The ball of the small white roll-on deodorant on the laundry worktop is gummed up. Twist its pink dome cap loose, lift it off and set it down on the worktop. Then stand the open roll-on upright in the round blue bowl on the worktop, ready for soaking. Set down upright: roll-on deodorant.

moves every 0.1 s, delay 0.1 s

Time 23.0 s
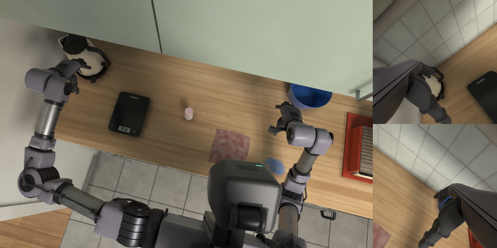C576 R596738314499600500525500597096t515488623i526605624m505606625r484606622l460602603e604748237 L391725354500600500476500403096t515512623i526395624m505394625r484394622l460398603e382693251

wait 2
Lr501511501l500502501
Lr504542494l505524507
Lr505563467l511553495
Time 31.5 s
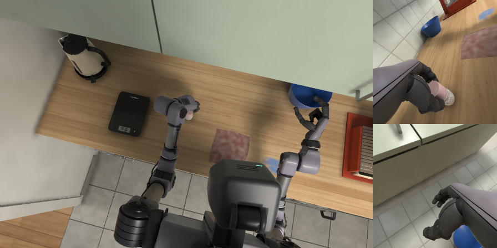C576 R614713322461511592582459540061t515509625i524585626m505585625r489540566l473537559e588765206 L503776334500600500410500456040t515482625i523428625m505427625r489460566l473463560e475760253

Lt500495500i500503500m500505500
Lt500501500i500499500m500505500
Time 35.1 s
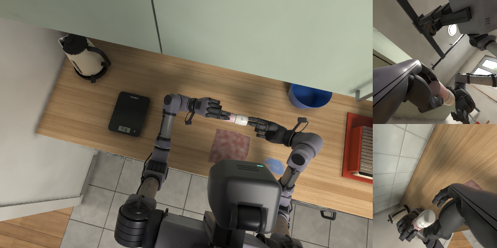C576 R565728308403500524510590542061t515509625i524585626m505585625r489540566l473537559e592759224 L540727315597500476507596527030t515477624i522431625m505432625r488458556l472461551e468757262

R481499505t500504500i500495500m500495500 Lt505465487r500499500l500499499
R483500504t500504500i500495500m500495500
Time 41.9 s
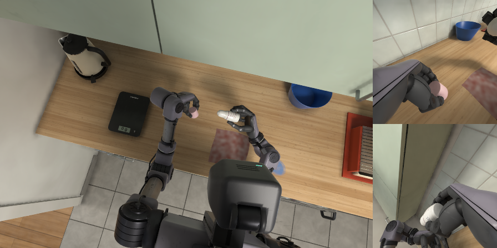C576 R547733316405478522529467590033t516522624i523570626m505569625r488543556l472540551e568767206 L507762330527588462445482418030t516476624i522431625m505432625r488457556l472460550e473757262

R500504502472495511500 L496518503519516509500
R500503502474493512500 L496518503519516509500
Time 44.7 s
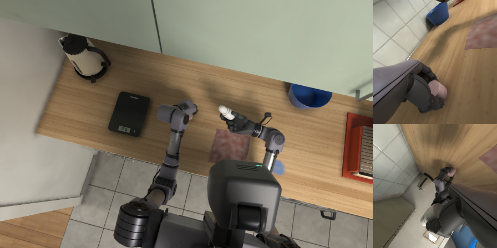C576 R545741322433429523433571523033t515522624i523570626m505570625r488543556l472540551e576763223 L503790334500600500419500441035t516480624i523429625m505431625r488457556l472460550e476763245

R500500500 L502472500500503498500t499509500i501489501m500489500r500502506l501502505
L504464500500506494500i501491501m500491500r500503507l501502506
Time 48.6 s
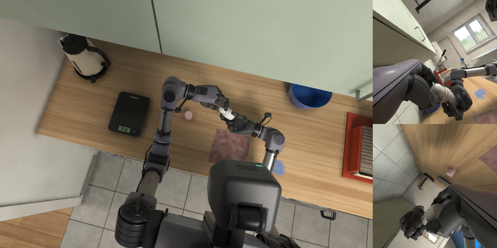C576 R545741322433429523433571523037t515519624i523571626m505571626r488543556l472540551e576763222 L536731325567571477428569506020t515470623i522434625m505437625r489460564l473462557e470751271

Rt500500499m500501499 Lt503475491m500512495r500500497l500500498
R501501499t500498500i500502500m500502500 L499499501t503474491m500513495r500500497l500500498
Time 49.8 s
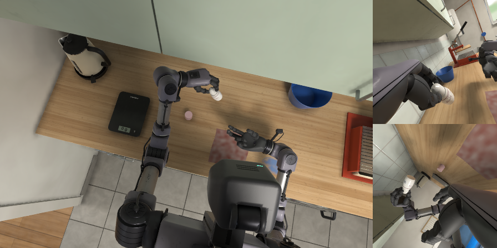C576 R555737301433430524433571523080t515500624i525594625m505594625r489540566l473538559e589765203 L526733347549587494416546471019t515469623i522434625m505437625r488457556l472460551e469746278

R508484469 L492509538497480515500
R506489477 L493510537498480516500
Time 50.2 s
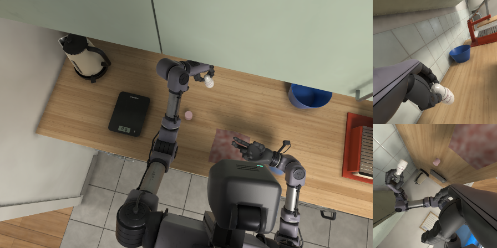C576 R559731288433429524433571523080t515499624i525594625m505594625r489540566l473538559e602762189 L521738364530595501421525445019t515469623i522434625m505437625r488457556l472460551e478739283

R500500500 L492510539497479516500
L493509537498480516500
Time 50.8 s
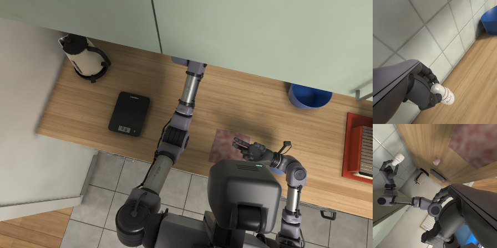C576 R559731288433429523433571523080t515499624i525594625m505594625r489540566l473538559e603761188 L515743384501600499443500418019t515469623i522434625m505437625r488457556l472460551e489724291

hold
hold
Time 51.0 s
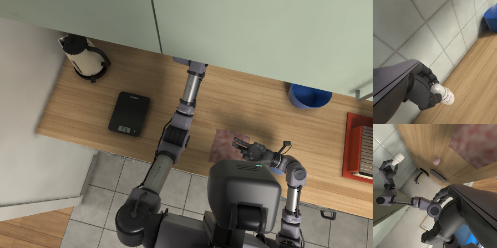C576 R559731288433429523433571523080t515499624i525594625m505594625r489540566l473538559e603761188 L515743384500600499444500417019t515469623i522434625m505437625r488457556l472460551e490722291

L500500500 B500500499
B503496492
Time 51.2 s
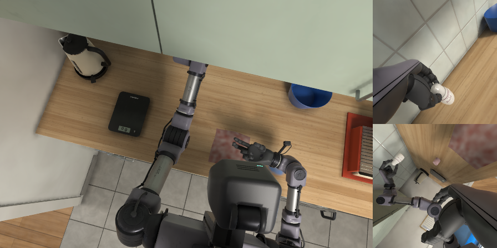C576 R559731288433429523433571523080t515499624i525594625m505594625r489540566l473538559e603761188 L515743384500600500444500417019t515469623i522434625m505437625r488457556l472460551e490723291

B507489480
B511481465
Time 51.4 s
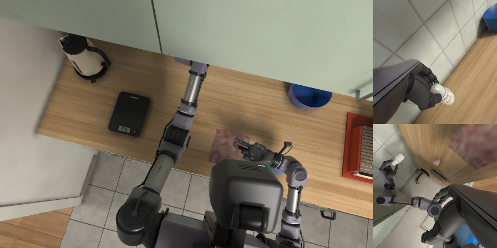C576 R561731288434429524433570524080t515499624i525594625m505594625r489540566l473538559e604761188 L519744385500600500443500418019t515469623i522434625m505437625r488457556l472460551e491723292

B515475452
Lt505468486i498520493m500518491 B518469442
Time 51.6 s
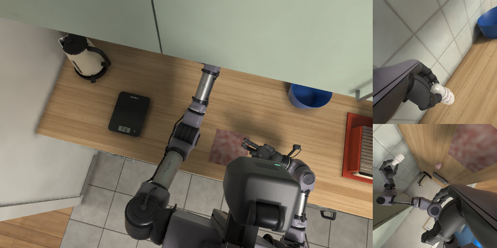C576 R572731286435429528435571528080t515499624i525594625m505594625r489540566l473538559e607761184 L536743386500600500438500421019t515469623i522434625m505437625r488457556l472460551e500723294

B520465434
B521462429
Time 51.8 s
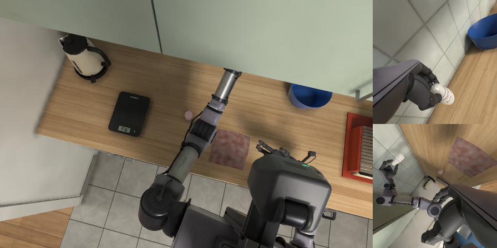C576 R588731283438429534438571534080t515499624i525594625m505594625r489540566l473538559e613761179 L561743385500600500431500428019t515469623i522434625m505437625r488457556l472460551e516723297

B521463430
B520463430
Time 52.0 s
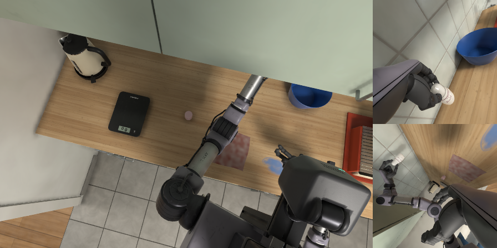C576 R606731277442429541442571541080t515499624i525594625m505594625r489540566l473538559e620761171 L592743381500600500423500436019t515469623i522434625m505437625r488457556l472460551e536723299

B519466436
B517470445
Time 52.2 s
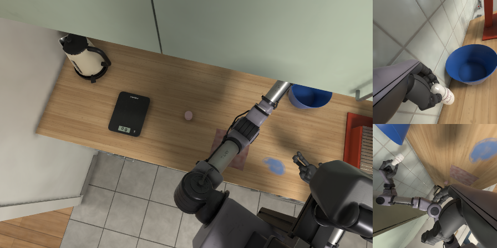C576 R624731269447429547447571547080t515499624i525594625m505594625r489540566l473538559e626761162 L620743375500600500417500444019t515469623i522434625m505437625r488457556l472460551e556723298

B514475453
B510483467
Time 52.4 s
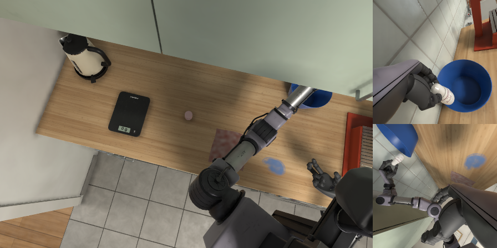C576 R636731262451429551451571551080t515499624i525594625m505594625r489540566l473538559e630761154 L641743367500600500413500451019t515469623i522434625m505437625r488457556l472460551e573723296

B506490481
hold
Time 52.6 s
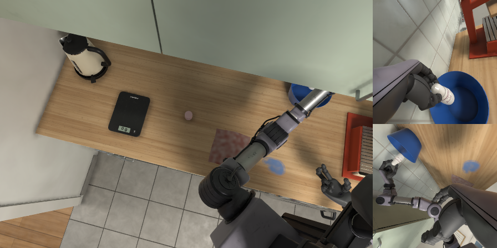C576 R643731257453429553453571553080t515499624i525594625m505594625r489540566l473538559e632761149 L652743362500600500411500455019t515469623i522434625m505437625r488457556l472460551e583723294

hold
hold
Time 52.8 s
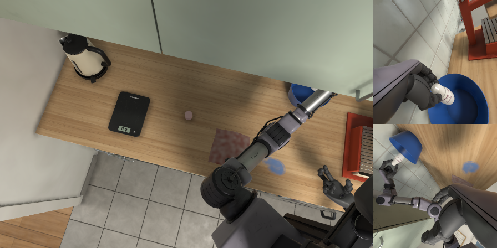C576 R643731257454429553453571553080t515499624i525594625m505594625r489540566l473538559e632761148 L653743362500600500410500456019t515469623i522434625m505437625r488457556l472460551e585723294

hold
hold
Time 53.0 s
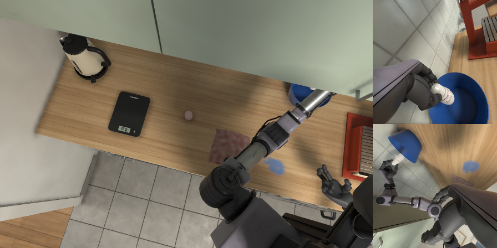C576 R642731257454429553453571553080t515499624i525594625m505594625r489540566l473538559e632761148 L652743362500600500410500455019t515469623i522434625m505437625r488457556l472460551e584723294

L501512500
L502525501
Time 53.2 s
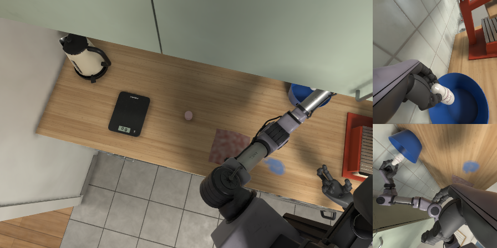C576 R643731257454429553453571553080t515499624i525594625m505594625r489540566l473538559e632761148 L653744362500600500410500455019t515469623i522434625m505437625r488457556l472460551e584723294

L503536500
L504542500
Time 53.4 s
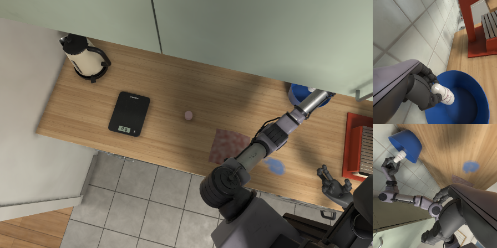C576 R643731257454429553453571553080t515499624i525594625m505594625r489540566l473538559e632761148 L653751362500600500410500456019t515469623i522434625m505437625r488457556l472460551e584724293

L502547500
L501544500
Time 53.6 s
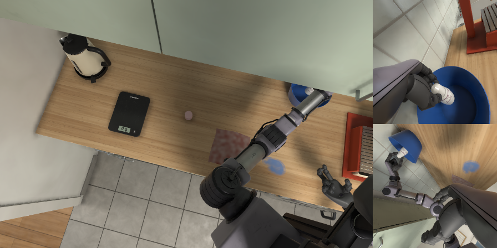C576 R643731257454429553453571553080t515499624i525594625m505594625r489540566l473538559e632761148 L654761362500600499410499456019t515469623i522434625m505437625r488457556l472460551e583727292

L500535500
L500526500
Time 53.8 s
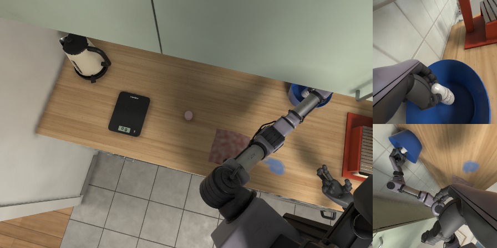C576 R643731257454429553453571553080t515499624i525594625m505594625r489540566l473538559e632761148 L654770362500600499410499456019t515469623i522434625m505437625r488457556l472460551e582728291

L500516501t506468486i498520492
L500508501
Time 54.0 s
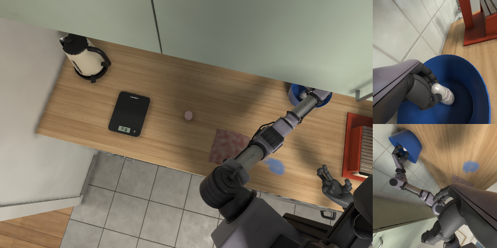C576 R643731257454429553453571553080t515499624i525594625m505594625r489540566l473538559e632761148 L654775362500600500410500456019t515469623i522434625m505437625r488457556l472460551e581729291

L499506499
hold
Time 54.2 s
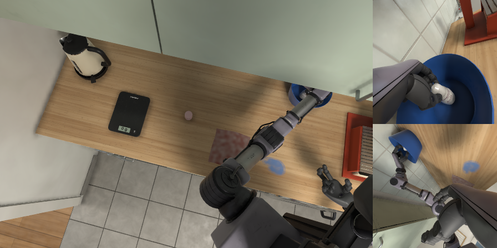C576 R643731257454429553453571553080t515499624i525594625m505594625r489540566l473538559e632761148 L655775363500600500410500455019t515469624i522434625m505438625r488457556l472460551e581729291

hold
hold
L499504498t502483495i499510497m500509496
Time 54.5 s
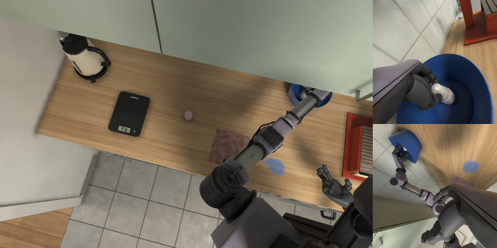C576 R643731257454429553453571553080t515499624i525594625m505594625r489540566l473538559e632761148 L654775363500600500410501455019t516469624i522434625m505438625r488457556l472460551e581729291

L499502498t500499500i500501500m500501500
Lt500501500i500499500m500499500
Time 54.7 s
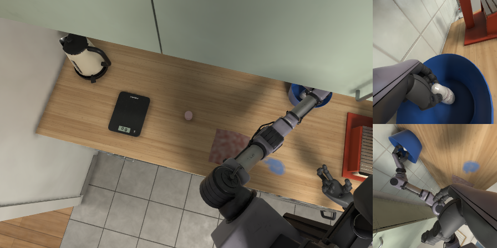C576 R643731257454429553453571553080t515499624i525594625m505594625r489540566l473538559e632761148 L654775363500600500410500455019t516470624i522434625m505438625r488457556l472460551e581730291

L500501499
Lt500500499i500499500m500499500
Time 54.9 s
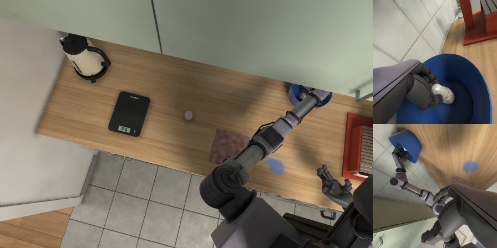C576 R643731257454429553453571553080t515499624i525594625m505594625r489540566l473538559e632761148 L654775363500600500410500455022t515472624i522433625m505437625r488457556l472460551e581730291

Li500499500m500498500
L499500500t500504500i500495500m500494500
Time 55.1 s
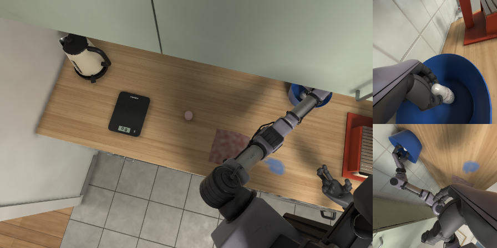C576 R643731257454429553453571553080t515499624i525594625m505594625r489540566l473538559e632761148 L654775363500600500410500455024t515473624i522432625m505436625r488457556l472460551e581730291

L499498500t500509500i501490500m500489500r500502504l500501504
L500490500t500512501i501489500m500488500r500501505
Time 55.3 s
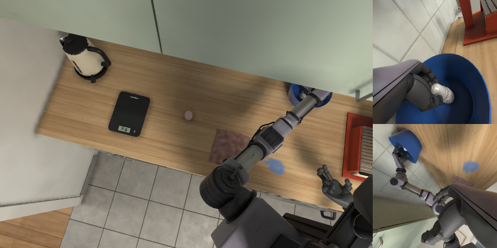C576 R643731257454429553453571553080t515499624i525594625m505594625r489540566l473538559e632761148 L654775362500600500410500456029t515474624i523429625m505432625r488457556l472460551e581730291

L500481500t500512500i501489500m500489500r500501505l500501505
L500471500t500511500i501490500m500490500r500501505l500501505
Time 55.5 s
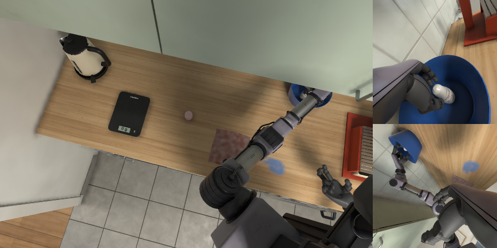C576 R643731257454429553453571553080t515499624i525594625m505594625r489540566l473538559e632761148 L654772362500600500410500456044t515482624i523422625m505424625r488458560l473461554e581730291

L500464499t500510500i501489500m500489500r500501505
L496462495t500511500i501489500m500489500r500501504l500501503
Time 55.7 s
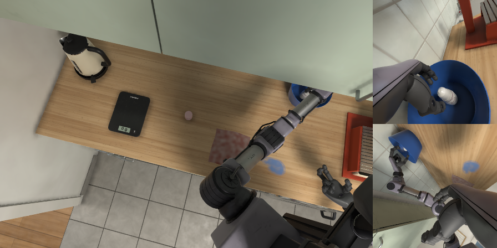C576 R643731257454429553453571553080t515499624i525594625m505594625r489540566l473538559e632761148 L654765362500600500410500455057t515489624i524415625m505418625r489459563l473462557e582729291

L490463489t500510500i501490500m500490500
L481464481i501495500
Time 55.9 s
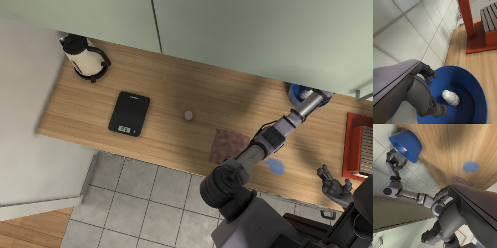C576 R643731257454429553453571553080t515499624i525594625m505594625r489540566l473538559e632761148 L653757361500600500411500455071t515495624i525408625m505411625r489459565l473462559e582728291

L475467475i500499500
L477473477i500502500
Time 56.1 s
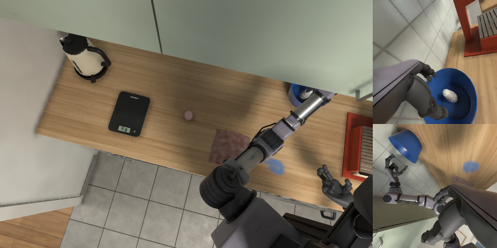C576 R643731257454429553453571553080t515499624i525594625m505594625r489540566l473538559e632761148 L648749356501600501411501455079t515500624i525404625m505407625r489459566l473463559e582731289

L483480483i500501500
L491489491
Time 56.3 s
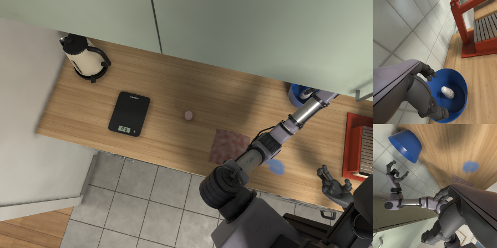C576 R643731257454429553453571553080t515499624i525594625m505594625r489540566l473538559e632761148 L643743351501600501411501455080t515500624i525406625m505406625r489460566l473463559e581734286

hold
hold
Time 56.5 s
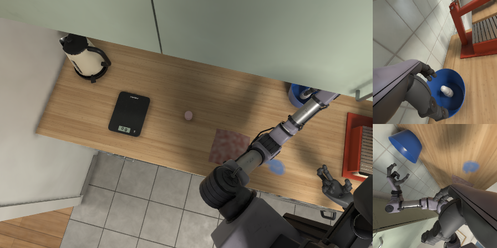C576 R643731257454429553453571553080t515499624i525594625m505594625r489540566l473538559e632761148 L642741350500600500411501455080t515500624i525406625m505406625r489460566l473463559e581735285

hold
hold
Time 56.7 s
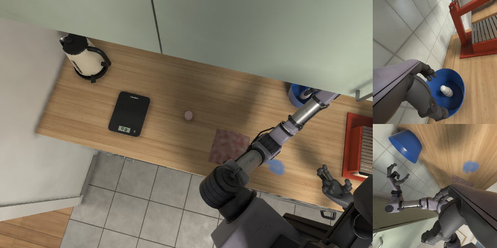C576 R643731257454429553453571553080t515499624i525594625m505594625r489540566l473538559e632761148 L642741350500600500410500455080t515500624i525406625m505406625r489460566l473463559e581735285

hold
hold
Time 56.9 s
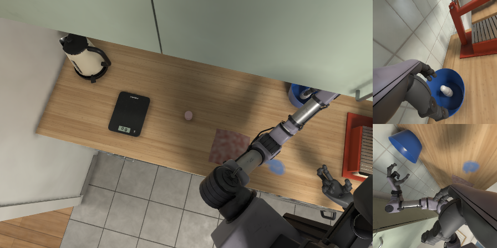C576 R643731257454429553453571553080t515499624i525594625m505594625r489540566l473538559e632761148 L642741350500600500410500455080t515500624i525406625m505406625r489460566l473463559e581735285

hold
hold
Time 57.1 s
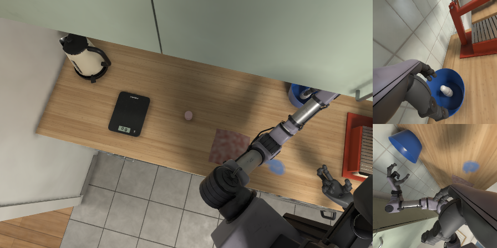C576 R643731257454429553453571553080t515499624i525594625m505594625r489540566l473538559e632761148 L642742350500600500410500455080t515500624i525406625m505406625r489460566l473463559e581735285

hold
hold
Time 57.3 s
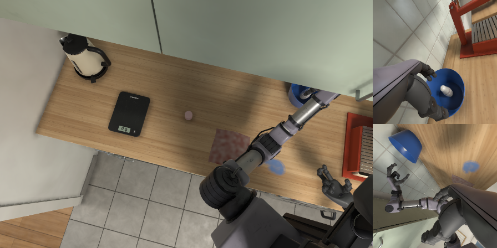C576 R643731257454429553453571553080t515499624i525594625m505594625r489540566l473538559e632761148 L642742350500600500410500455080t515500624i525406625m505406625r489460566l473463559e581735285

done
